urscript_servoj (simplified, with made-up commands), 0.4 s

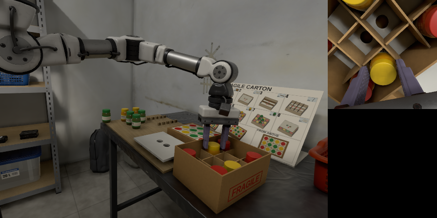R joints -18 100 102 94 81 77 48, 722 -252 86, 0 0 -100, -85 53 0, 44. Torso joints 598. Base. Camera 300 -546 302, 58 79 -22, 81 -58 6
servoj([-0.3139, 1.7401, 1.7828, 1.6357, 1.4117, 1.3509, 0.8458])
rq_move(152)
set_torso([0.598])
set_base([0.000, 0.000, 0.0000])

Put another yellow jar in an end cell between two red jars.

servoj([-0.3121, 1.7475, 1.7747, 1.6372, 1.4046, 1.3583, 0.8427])
